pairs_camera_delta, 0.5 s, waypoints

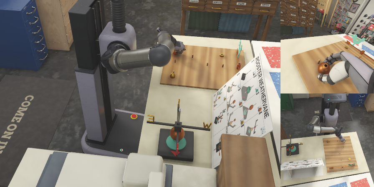R 194 -233 1686, -8 37 92, 98 -15 15, 32, tips 12 17 104, 20 61 105, 5 62 105, -8 34 53. Base. Camera 1799, -1 -74 -67

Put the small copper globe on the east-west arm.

position x=+0 y=-21 z=-21 grip=-15 thumb thumb_x=+1 thumb_y=+8 thumb_z=-1 index index_x=-1 index_y=-5 index_z=-1 middle middle_x=+0 middle_y=-3 middle_z=+0 ring ring_x=+0 ring_y=+0 ring_z=-3 | base forward=+1 left=+1 turn_left=+0.1
